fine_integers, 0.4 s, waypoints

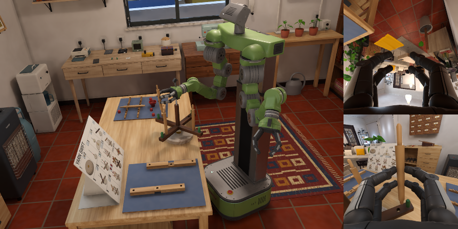R 538 -68 226, 98 15 -8, 15 -99 -3, 12, tips 18 -14 145, 18 14 146, -18 14 146, -18 -14 146. L 356 672 242, 54 47 -70, -66 76 0, 37, tips 19 27 146, 18 -26 146, -18 -26 146, -18 26 147. Base. Camera 1081 1455 1032, -32 -81 -50, -91 41 -7
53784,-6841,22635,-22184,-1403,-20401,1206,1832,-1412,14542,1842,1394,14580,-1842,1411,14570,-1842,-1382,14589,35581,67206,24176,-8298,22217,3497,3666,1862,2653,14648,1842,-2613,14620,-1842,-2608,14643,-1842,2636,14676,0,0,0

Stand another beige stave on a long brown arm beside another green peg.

53546,-5217,18777,-21130,-2002,-21215,8,1833,-137,13972,1842,-643,13608,-1842,-640,13595,-1842,703,13597,35599,67192,24180,-8295,22215,3494,3611,1863,2494,14642,1842,-2530,14611,-1842,-2536,14633,-1842,2641,14671,41,43,-7
